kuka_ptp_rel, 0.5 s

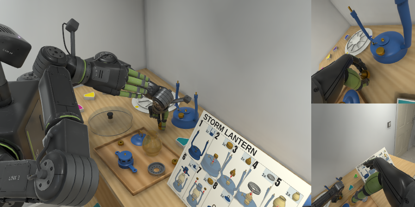R joints 118 34 -61 126 -104 93 -43, 378 -6 452, 34 73 -60, 91 -41 2, 96, tips 15 -12 123, 21 106 124, 4 106 125, -13 107 122, -28 104 102. L joints 86 45 -100 88 64 -105 139, 504 354 34, 0 0 -100, 10 -100 0, 25, tips 16 -25 124, 24 -64 125, 5 -66 125, -10 -43 56, -22 -42 51. Torso joints 357. Base. Camera 414 -817 870, 5 85 -53, 100 -7 -2

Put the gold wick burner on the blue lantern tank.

R: PTP_REL {A1 -0.12, A2 0.04, A3 -0.07, A4 0.19, A5 -0.12, A6 -0.04, A7 0.12}
L: PTP_REL {A1 5.16, A2 -0.95, A3 1.41, A4 -5.47, A5 1.12, A6 -2.19, A7 -7.97}
L: GRIP(9.9)
SET_torso({t1 1.2})
